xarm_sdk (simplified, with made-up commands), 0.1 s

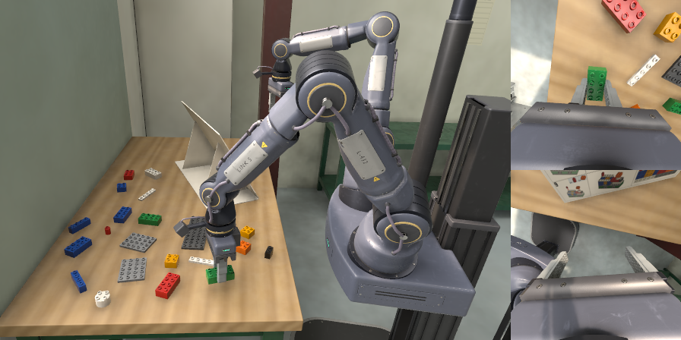R 366 -367 1076, 0 0 -100, 48 -88 1, 110. L 443 230 852, 0 0 -100, 44 -90 0, 30. Base. Camera 295 872 1439, 10 -90 -43, -99 -14 4
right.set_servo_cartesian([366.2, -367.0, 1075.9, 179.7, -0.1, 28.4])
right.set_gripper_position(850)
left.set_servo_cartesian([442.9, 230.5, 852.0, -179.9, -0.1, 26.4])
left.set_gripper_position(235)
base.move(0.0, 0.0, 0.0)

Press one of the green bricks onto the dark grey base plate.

right.set_servo_cartesian([366.5, -367.1, 1075.8, 179.7, -0.1, 28.4])
left.set_servo_cartesian([466.4, 198.7, 863.3, -179.9, -0.1, 22.4])
left.set_gripper_position(0)
